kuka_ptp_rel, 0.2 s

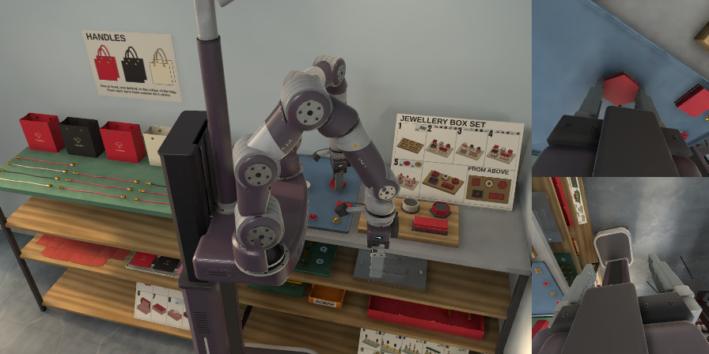R joints -15 2 27 121 0 31 15, 329 -117 251, 0 0 -100, 0 -100 0, 94. L joints 64 50 29 90 0 11 -53, 223 521 19, 0 0 -100, 18 -98 0, 55. Torso joints 784. Base. Camera 245 -1033 1122, -15 81 -57, 99 15 -6

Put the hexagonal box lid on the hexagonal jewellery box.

L: PTP_REL {A1 0.09, A2 -0.58, A3 0.02, A4 0.43, A5 0.03, A6 0.13, A7 -0.12}
L: GRIP(49.0)
